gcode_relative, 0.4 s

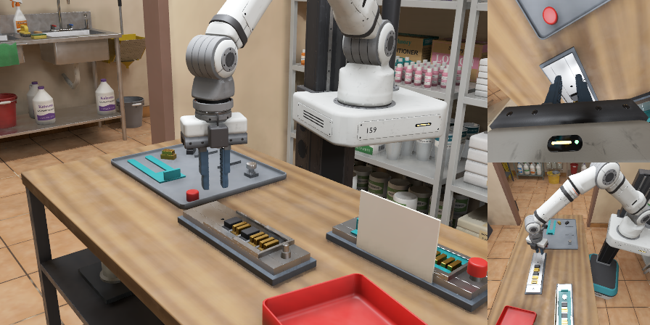R 418 -522 962, 0 0 -100, 5 100 0, 24. Base. Camera 1274 -756 1316, -89 30 -34, 32 95 0

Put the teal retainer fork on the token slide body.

G91 G1 X-94.8 Y-15.2 Z0.5 A-0.1 B-0.1 C-29.6 S23.9
